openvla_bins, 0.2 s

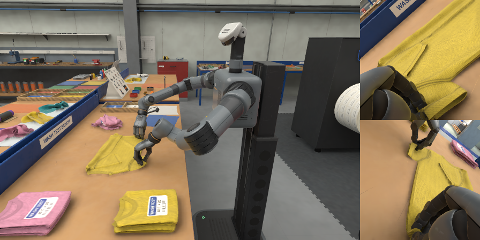R -239 105 1407, 0 94 34, -24 33 -91, 0, tips 18 46 120, 25 60 124, 6 59 124, -13 55 121. L -184 206 1131, -1 94 35, 100 2 -3, 0, tips 17 -46 120, 25 -60 125, 6 -57 124, -13 -53 121. Base. Camera 606, 1 -94 -35

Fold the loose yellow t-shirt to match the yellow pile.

127 122 127 128 128 128 0 128 128 128 128 128 128 128 128 128 128 127 128 125 117 124 127 129 124 0 128 128 128 128 128 128 128 128 128 128 128 128 128 128 128
